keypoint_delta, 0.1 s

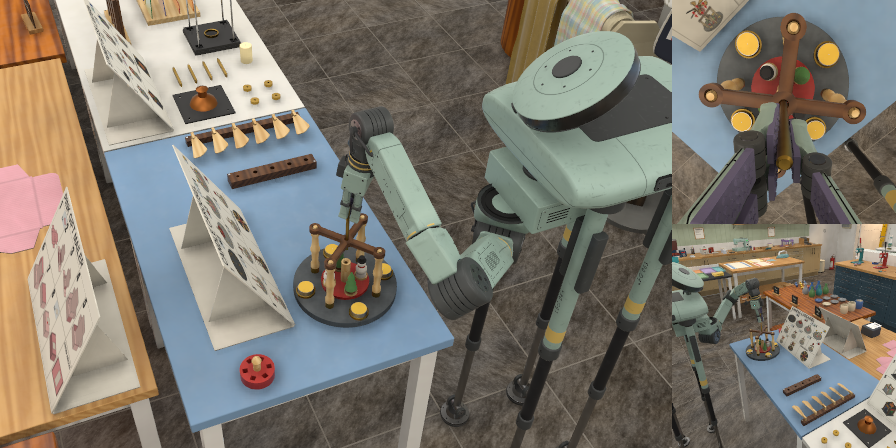R 60 1175 1254, -12 99 5, 34 -1 94, 7. Base. Camera 1430, 2 70 72, 100 -2 0

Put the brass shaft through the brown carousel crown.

R500505500502501506498501494 B500500500
